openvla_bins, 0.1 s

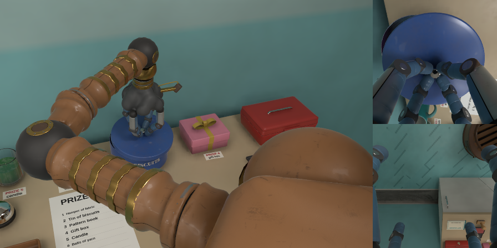R 876 130 701, -4 80 60, -92 -26 29, 195, tips 0 -110 179, 109 0 179, 0 109 179, -109 0 179. L -139 16 1177, -9 73 68, 91 33 -24, 15, tips 0 18 179, 18 0 178, 0 -16 179, -17 0 179. Camera 1756, 4 -80 -60

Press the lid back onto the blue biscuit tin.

128 128 128 128 128 128 255 128 128 128 128 128 128 128 128 128 128 128 128 127 128 131 128 129 127 0 128 128 128 128 128 128 128 128 128 128 128 128
